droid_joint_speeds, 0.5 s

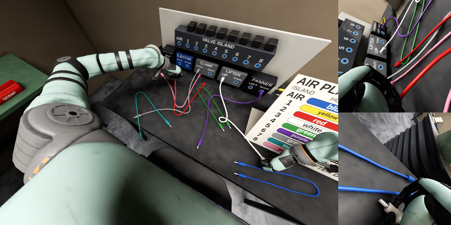R joints 92 74 -123 113 -60 52 29, 331 -255 11, 20 18 -96, -86 50 -9, 2, tips 15 29 90, 16 48 92, 5 38 53. L joints 45 71 -48 105 85 -46 -12, 529 262 77, 32 12 -94, -49 87 -5, 0, tips 14 -31 91, 16 -43 92, 6 -38 53. Torso joints 276. Base. Head 30 56. Camera 101 35 536, 40 28 -87, 50 -87 -5

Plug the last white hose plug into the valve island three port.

[0.00, 0.00, 0.00, 0.00, 0.00, 0.00, 0.00, 1.00, 0.000, 0.000, 0.000, 0.000, 0.000, 0.000, 0.000, 0.000, 0.000, -0.36, 0.18, 0.16, 0.31, -0.80, -0.13, 1.18, 1.00, 0.000, 0.000, 0.000, 0.000, 0.000, 0.000, 0.000, 0.000, 0.000, 0.000, 0.000, 0.000, 0.000, 0.00, 0.00]
